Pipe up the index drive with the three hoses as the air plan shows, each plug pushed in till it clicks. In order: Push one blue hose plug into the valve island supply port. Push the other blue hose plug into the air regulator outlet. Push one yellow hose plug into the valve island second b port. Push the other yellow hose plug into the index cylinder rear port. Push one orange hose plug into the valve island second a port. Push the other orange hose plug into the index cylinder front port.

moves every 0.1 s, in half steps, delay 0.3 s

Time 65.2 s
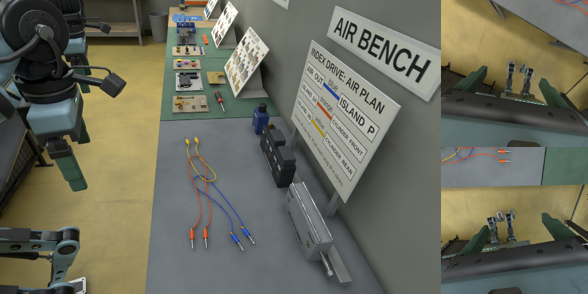C539 R444574330500600500533500406110e402548272 L407582423500600499533499406110e364565474

hold
B501500497
B505499488
B510498476
B514497464
B518497454
B522496445
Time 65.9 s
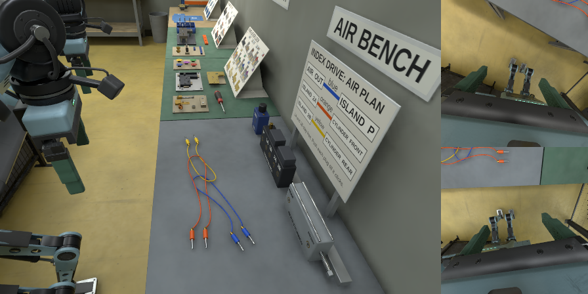C539 R444573327501600500531500405110e402548271 L409582421501600499531499405110e366565474

B525495437
B528494430
B530493426
B530493424
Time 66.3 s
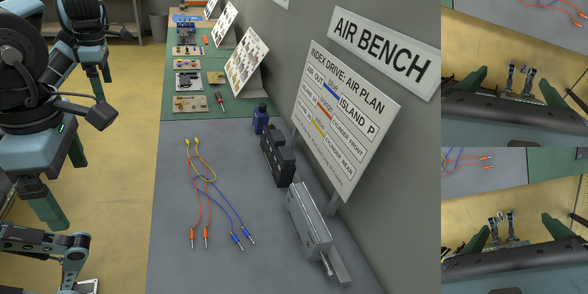C539 R447574311500600500517500401110e397548262 L426582409500600499516499401110e389565468

B530493423
B530494424
B529494427
B527494432
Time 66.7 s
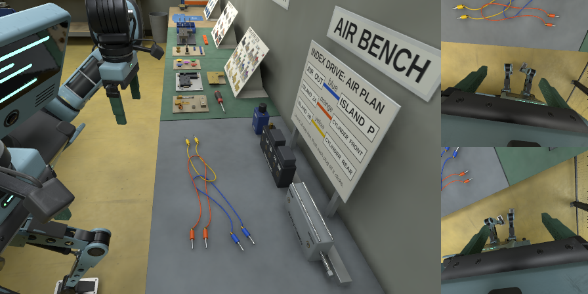C539 R448574284500600500494500400110e388548249 L449582384500600499494499400110e426565451

B524495438
B521496446
B517496456
B513497467
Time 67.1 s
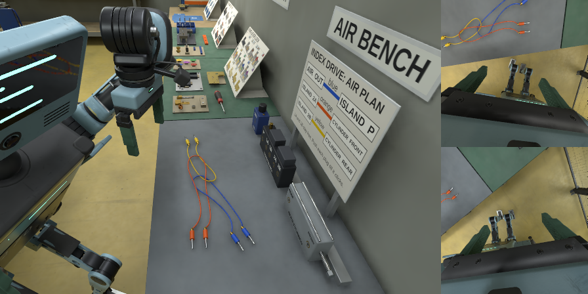C539 R442574260500600500473500404110e375548238 L465582357500600499472499404110e457565427

B509499478
B504500490
hold
hold
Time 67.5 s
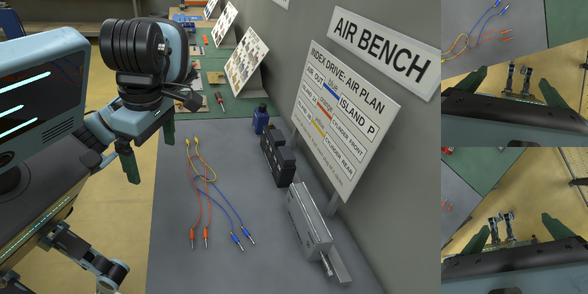C539 R436574247500600500461500408110e366548233 L471582340500600499461499408110e474565409

hold
hold
hold
hold
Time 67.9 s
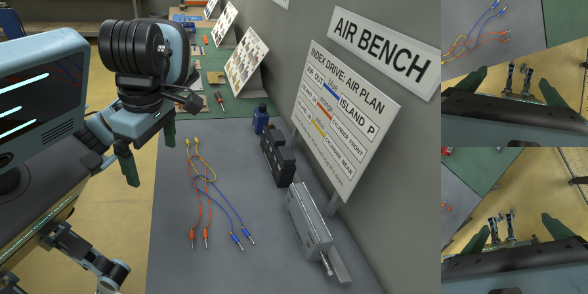C539 R436574246500600500460500408110e365548232 L471582340500600499460499408110e476565407

hold
L514514503499506496487
L530528507497512494474
L547544512496516493500
L560556516496518490480
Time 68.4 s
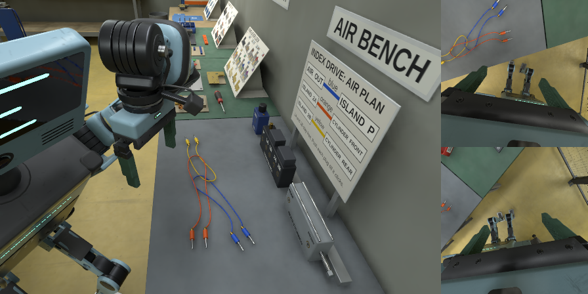C539 R436574246500600500460500408110e365548232 L472582340500600499460499408110e476565407

L569566518496520490500
L577572519494520492487
L579576519494518492500e515552545
L578578520493518490487
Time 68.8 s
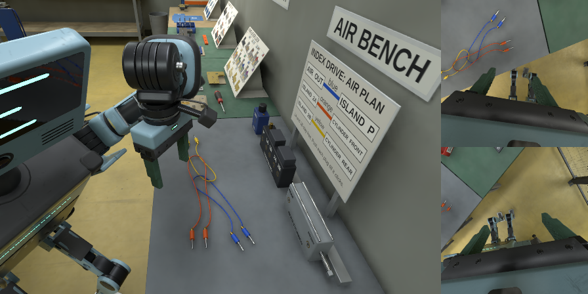C539 R436574246500600500460500408110e365548232 L481591342506600496450499414070e480572412

L578576520493520490500
L578576520494520492487
L579576519493518493500
L579576519491518492500
